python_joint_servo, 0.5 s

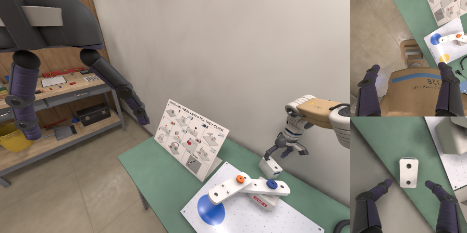R joints 91 49 -130 38 -63 31 1, 403 -604 114, 0 0 -100, 6 100 0, 74, tips 0 -45 146, 0 45 147. L joints 169 -6 -123 82 -64 84 -97, 276 64 546, 0 0 -100, 0 -100 0, 126, tips 0 75 146, 0 -74 147. Torso joints 579. Base. Camera 103 -23 666, 79 -18 -58, -22 -98 0
right.servo_j([1.588, 0.854, -2.277, 0.667, -1.092, 0.534, 0.009])
right.gripper.move(0.074)
right.move_thumb(0.000, -0.045, 0.146)
right.move_index(0.000, 0.045, 0.147)
left.servo_j([2.958, -0.110, -2.150, 1.423, -1.116, 1.458, -1.692])
left.gripper.move(0.126)
left.move_thumb(0.000, 0.075, 0.146)
left.move_index(0.000, -0.074, 0.147)
torso.move(0.579)
base.move(0.000, 0.000, 0.000)

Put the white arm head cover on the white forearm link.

right.servo_j([1.428, 0.788, -2.269, 0.524, -0.988, 0.604, 0.027])
right.move_thumb(0.000, -0.046, 0.146)
right.move_index(0.000, 0.046, 0.147)
left.servo_j([2.945, -0.099, -2.129, 1.436, -1.124, 1.436, -1.681])
torso.move(0.583)
